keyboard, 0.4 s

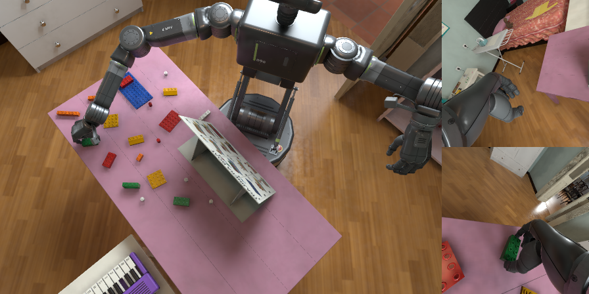R -538 1201 495, 0 100 0, -99 0 -17, 39, tips 15 8 125, 15 82 126, 6 43 73, -10 40 65, -22 39 58. L 521 814 287, 0 100 0, 9 0 100, 26, tips 15 -26 124, 21 -67 126, 4 -67 125, -12 -68 122, -28 -70 109. Base. Camera 1223, 2 93 37, 100 -3 0

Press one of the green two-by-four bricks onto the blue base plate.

R> r26 x16 thumb 0 12 -5 index 1 -12 -5 middle 0 0 -2 ring 0 0 -2 little -1 0 -3
